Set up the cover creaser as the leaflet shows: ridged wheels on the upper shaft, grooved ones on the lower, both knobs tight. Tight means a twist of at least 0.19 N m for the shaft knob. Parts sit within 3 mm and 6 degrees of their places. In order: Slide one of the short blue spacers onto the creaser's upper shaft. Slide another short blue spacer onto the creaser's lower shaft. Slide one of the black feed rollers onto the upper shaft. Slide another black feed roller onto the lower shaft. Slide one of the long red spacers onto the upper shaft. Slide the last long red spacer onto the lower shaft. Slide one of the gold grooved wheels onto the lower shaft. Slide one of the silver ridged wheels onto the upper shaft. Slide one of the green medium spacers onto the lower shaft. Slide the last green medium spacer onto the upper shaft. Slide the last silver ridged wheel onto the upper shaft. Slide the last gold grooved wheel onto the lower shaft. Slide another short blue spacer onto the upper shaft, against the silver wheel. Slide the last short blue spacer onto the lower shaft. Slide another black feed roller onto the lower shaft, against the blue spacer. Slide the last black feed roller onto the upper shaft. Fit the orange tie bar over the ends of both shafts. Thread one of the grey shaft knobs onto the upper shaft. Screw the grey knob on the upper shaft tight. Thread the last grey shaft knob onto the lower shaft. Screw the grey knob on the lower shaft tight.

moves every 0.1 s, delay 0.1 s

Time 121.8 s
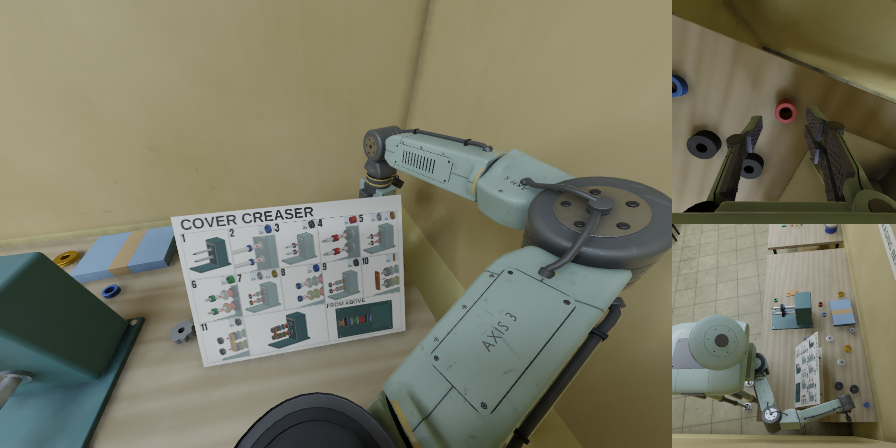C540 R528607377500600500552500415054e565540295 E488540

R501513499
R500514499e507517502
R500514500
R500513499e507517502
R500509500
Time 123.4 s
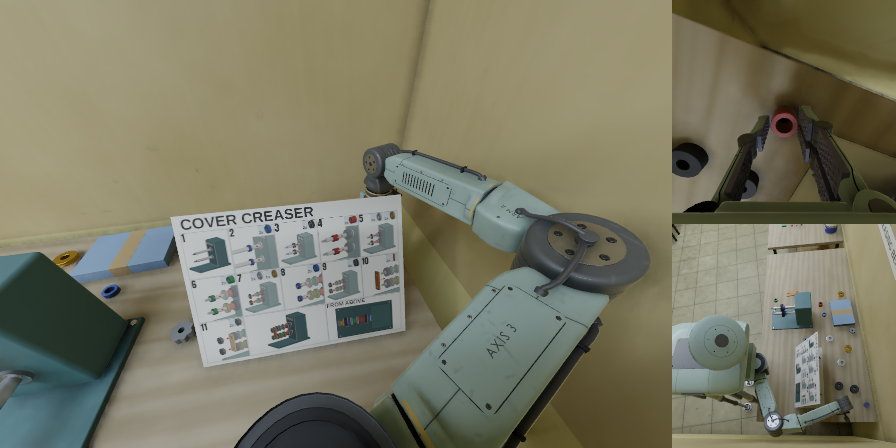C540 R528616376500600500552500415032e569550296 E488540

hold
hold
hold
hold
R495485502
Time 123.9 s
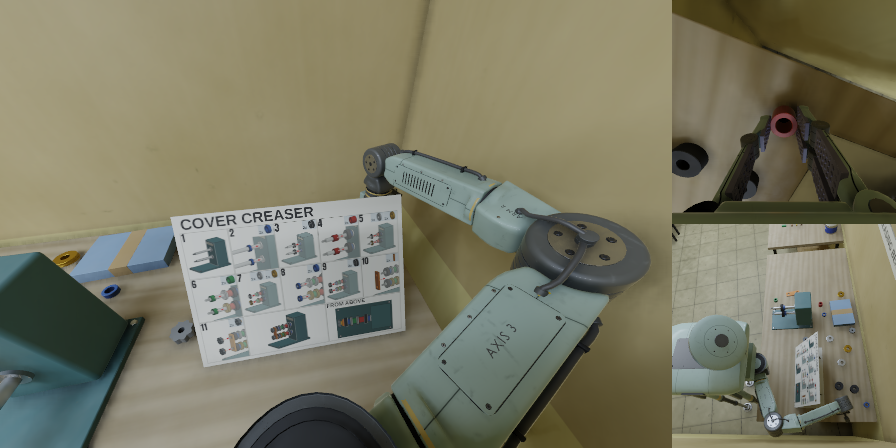C540 R528616376500600500552500415032e569550296 E488540

R490472504e496502507
R491475503
hold
hold
hold
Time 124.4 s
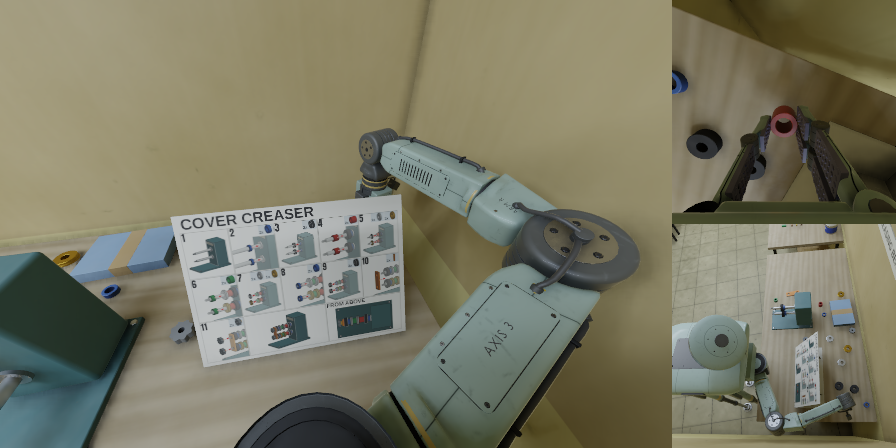C540 R525608377500600500552500415032e568551298 E488540

R499499500
R496490505503499500500
R487468516509499500500
R473436529517499500500
R456406536524498501500
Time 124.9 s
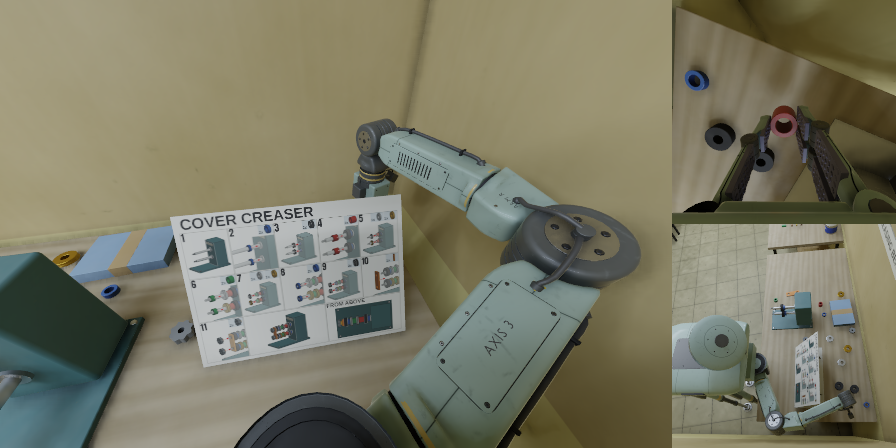C540 R520595383500599512553510416032e565546299 E488540

R444387532528497503500e474462506
R436380521529495505500
R440391508525495506500
R451416499520495506500e481475498
R470448497513497504500
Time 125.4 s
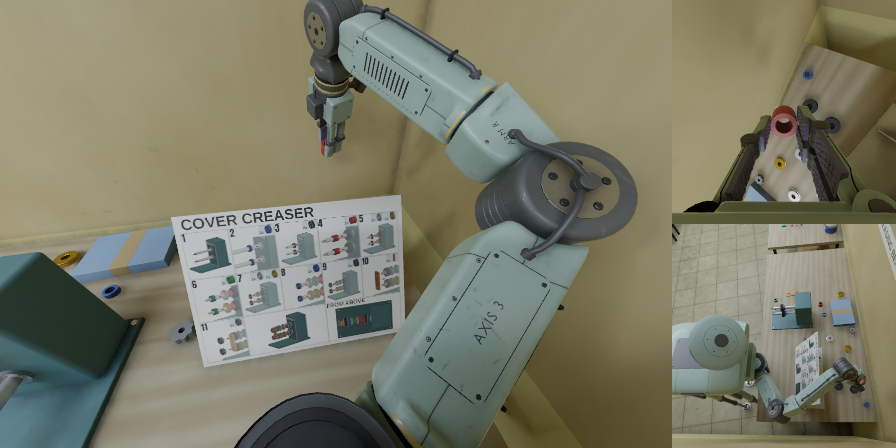C540 R490538392489583554557550434032e553529301 E488540

R489480498
hold
hold
R500501500
hold
hold
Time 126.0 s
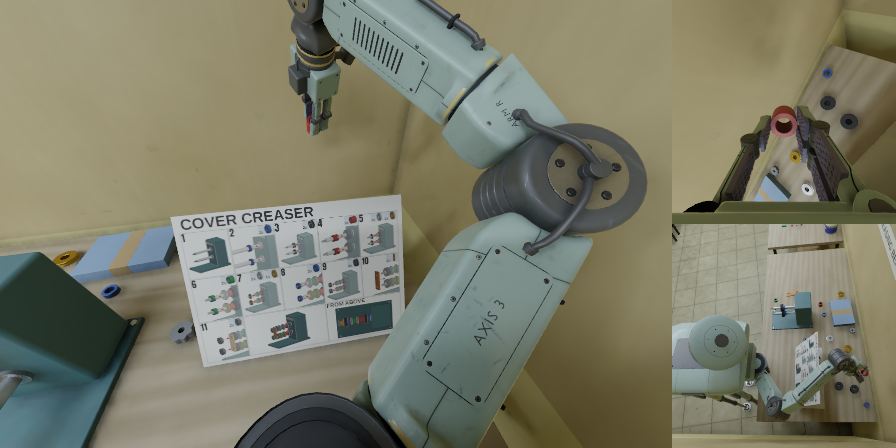C540 R488536392488582556556552436032e552528300 E488540

B497501500
B492502502
B484504504
B475506506
B467509508
B459511510
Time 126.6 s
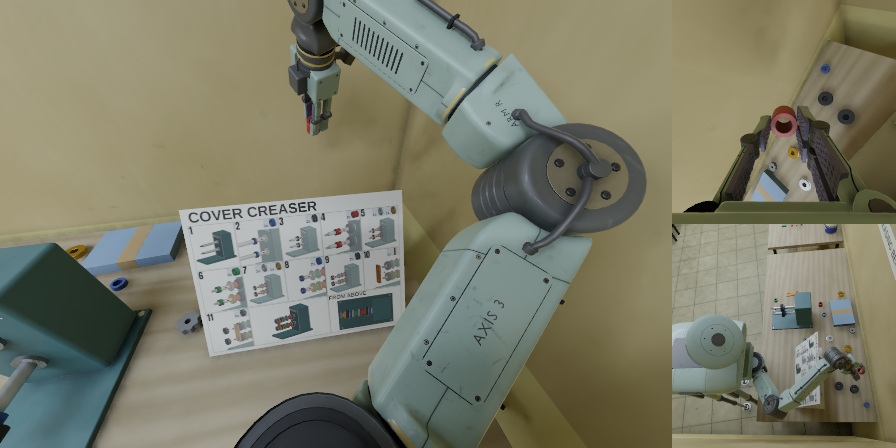C540 R488536392488582556556552436032e551528298 E488540

B453513511
B448514512
B442516514
B437517515
B433517516
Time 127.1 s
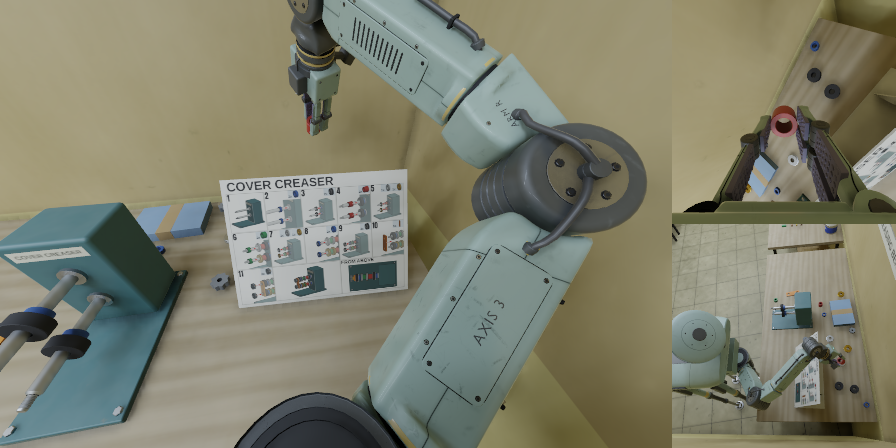C540 R488536392488582556556552436032e552528301 E488540

B430518516
B427519517
B428519517
B428519517
B428519517
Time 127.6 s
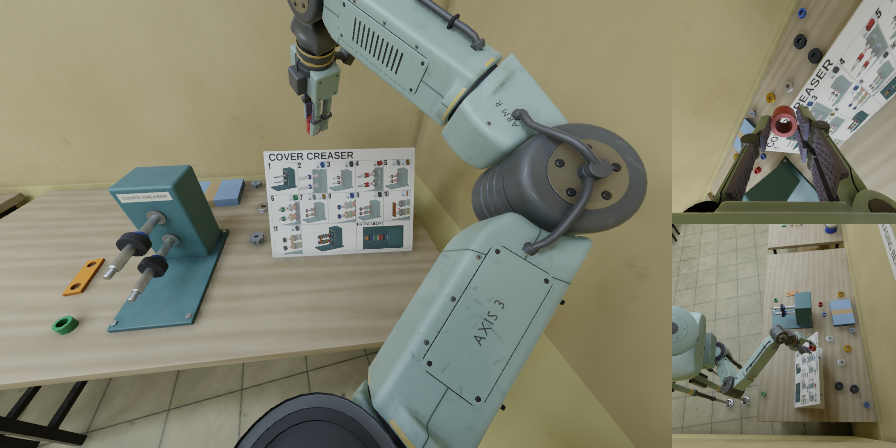C540 R488536392489582556556552436032e551528297 E488540

B430518517
B432517516
B437516515
B443515513
B449514512
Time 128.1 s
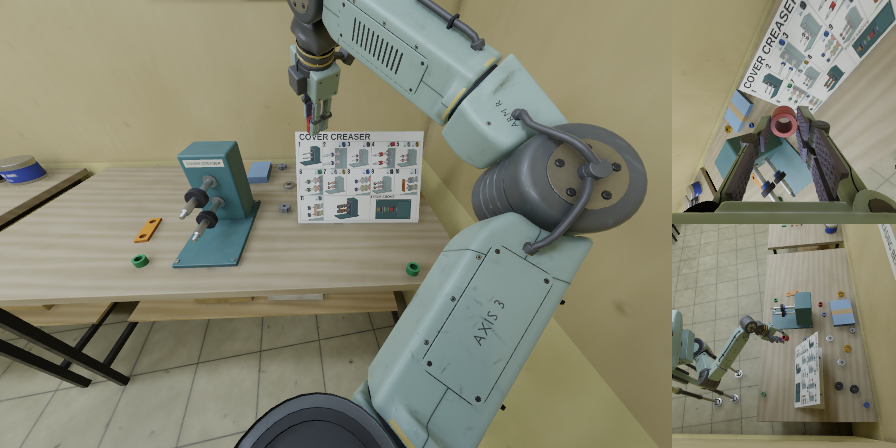C540 R488535392489582556556552436032e552528301 E488540

B455512511
B462510509
B470508507
B477507506
B485505504
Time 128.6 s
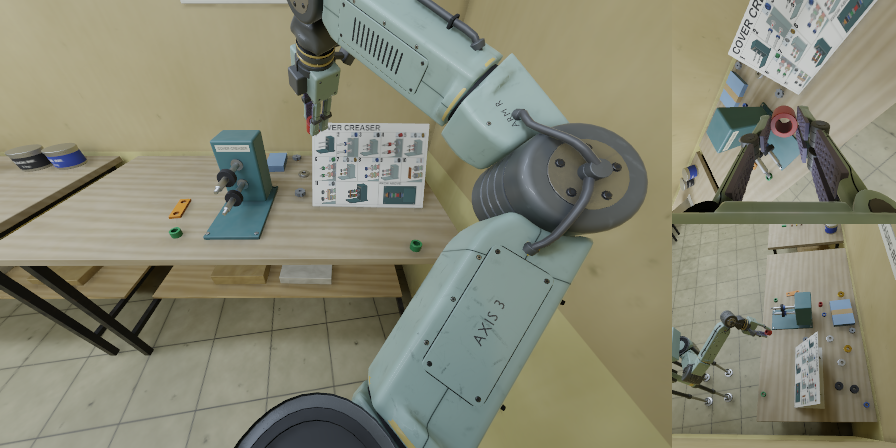C540 R488536392489582556556552436032e551528300 E488540

hold
hold
hold
hold
hold
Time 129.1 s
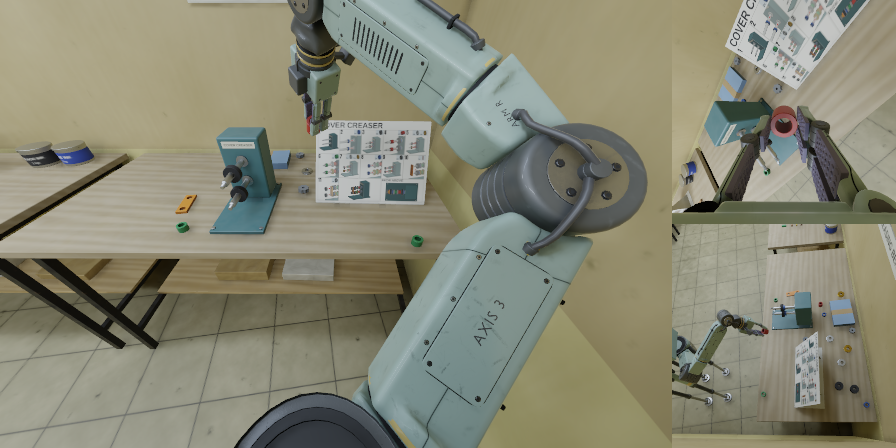C540 R488536392488582556556552436032e552528300 E488540

hold
hold
R495504498502499498500e501505504
R489508496505498495500e502512508
R482514494508497492500e503517513
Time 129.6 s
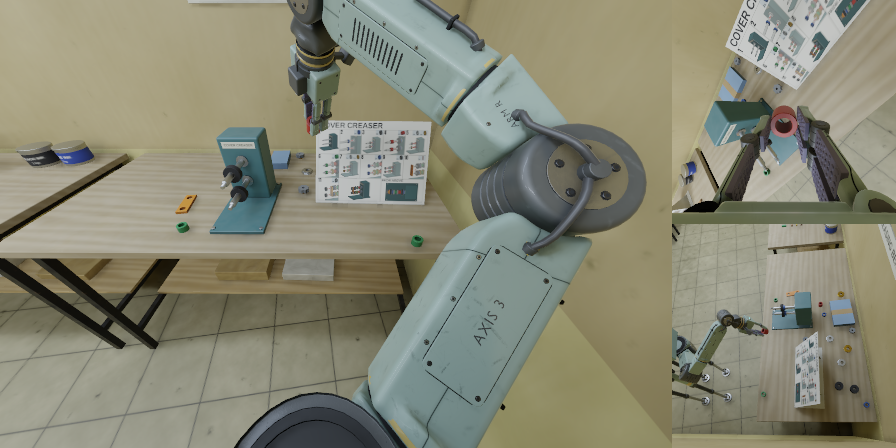C540 R487537391489581558558552437032e552530302 E488540

R478518492509496490500e501521517
R475519491511496489500e498522520
R473519492511496489500e494524522
R474519493511496489500e492523522
R475520492510496489500e491517517
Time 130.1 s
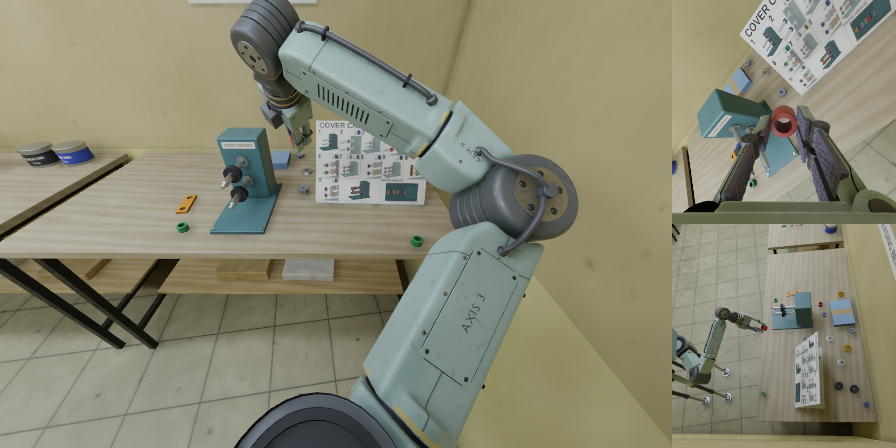C540 R474547387500569572572550453032e551541312 E488540

R475520491511496489500
R473520490511495489500
R474520490511495489500
R474520490511495489500e485501512
R474520490511496489500e482507517
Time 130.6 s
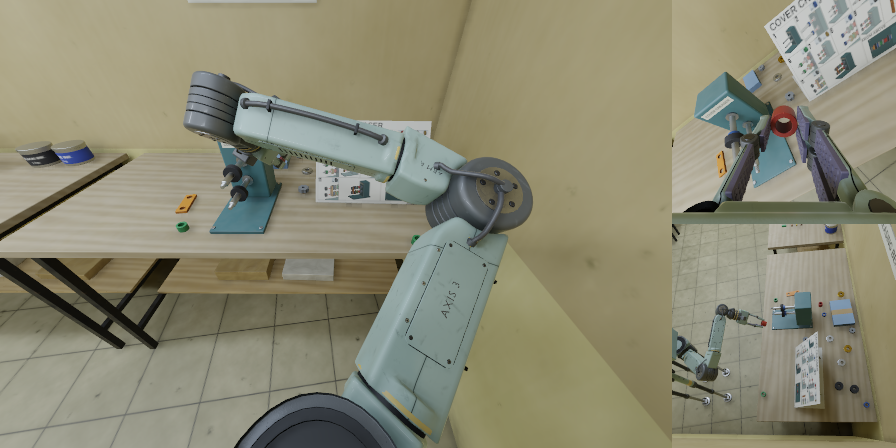C540 R462556382505554584584543467032e545542317 E488540

R473520490510496489500
R473520491510496489500
R474518492511495489500
R475518492511495489500e475498512
R474519491511495489500e472509517
